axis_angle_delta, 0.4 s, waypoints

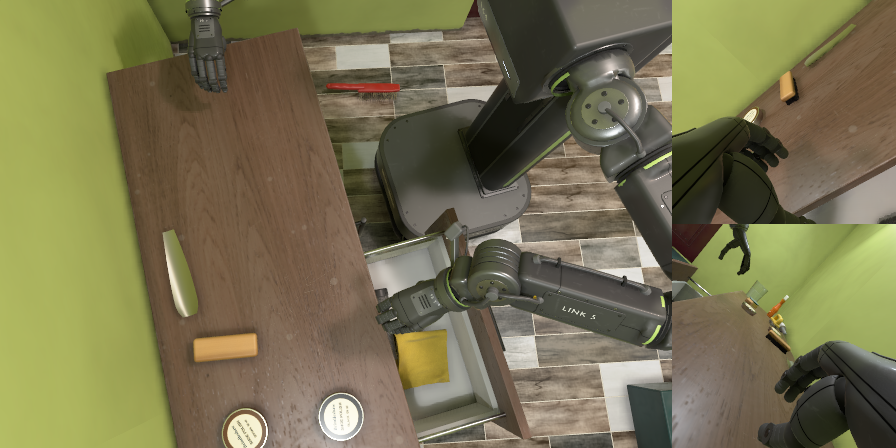R 607 -125 867, 8 47 -88, 15 86 48, 30, tips 13 18 105, 17 61 105, 4 60 105, -11 61 102, -23 63 92. L 401 379 913, 5 0 -100, -99 -15 -5, 60, tips 12 -3 104, 18 -76 106, 3 -75 105, -11 -76 102, -23 -76 91. Camera 528 391 1719, -7 -21 -98, -96 27 1

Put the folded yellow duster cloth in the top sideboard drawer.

done
